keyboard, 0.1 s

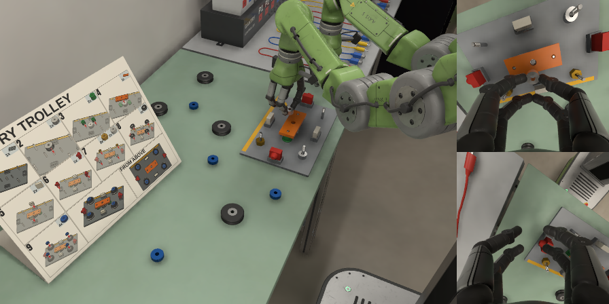R 276 705 1049, -1 100 -1, 11 -1 -99, 34, tips 18 -25 146, 18 25 146, -18 24 146, -18 -24 147. L 154 709 920, 0 100 0, -69 0 -72, 16, tips 18 15 146, 18 -17 146, -18 -6 143, -18 6 142. Base. Camera 785, 0 69 72, 100 0 0

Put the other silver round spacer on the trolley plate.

R> d19 r1 w15 x1 L> d23 f1 w10 e3 x15
